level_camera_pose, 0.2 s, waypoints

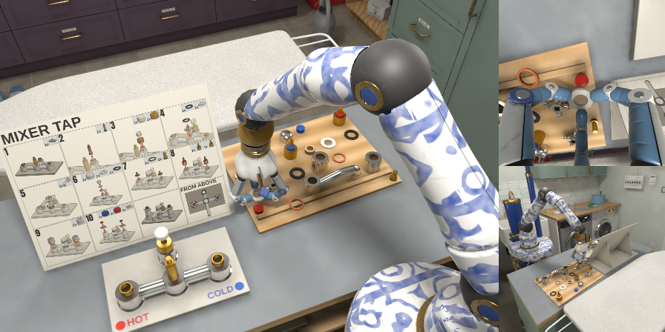R -4 812 663, 0 100 0, -94 0 35, 31, tips 0 -25 132, 19 11 132, -20 11 132. Base. Camera 853, -2 73 68, 100 3 0
R499703416500600500406500535031t500500500i500500500m500500500 B500500500

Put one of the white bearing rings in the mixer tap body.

R496699407500600500403500526016t500506497i492495495m508496496
